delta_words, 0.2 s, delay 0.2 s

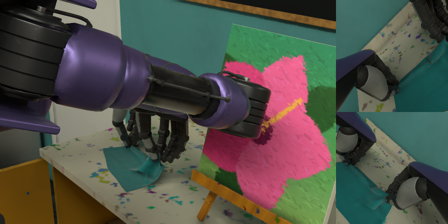R -43 744 1588, 0 100 1, 75 -1 66, 0, tips 26 69 218, 37 92 220, 6 87 219, -22 88 212, -48 91 191. L -137 796 1809, 0 100 0, -93 0 -37, 0, tips 26 -61 217, 37 -83 218, 7 -85 218, -22 -88 213, -48 -92 191. Camera 824, -1 36 93, 100 2 0

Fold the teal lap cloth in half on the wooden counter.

R right 0t501516495i499490496m500496498 L left 5 up 23 near 4 tipaway 0t502487497i499502499m501500500r500500500l500500500
